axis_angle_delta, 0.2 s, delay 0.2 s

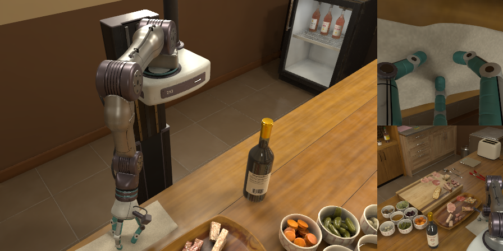R 329 -339 19, 29 -37 -88, -41 -88 23, 40, tips 0 -26 123, 22 13 123, -24 14 123. Camera 816 -501 779, -62 51 -60, 64 77 -1

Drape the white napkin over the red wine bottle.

position: -0.3 0.2 -0.6; rotation: 0.02 0.94 -0.34 0.2; gripper: 2.5; thumb: 0.0 0.8 0.0; index: -0.8 -0.5 0.0; middle: 0.7 -0.3 0.0
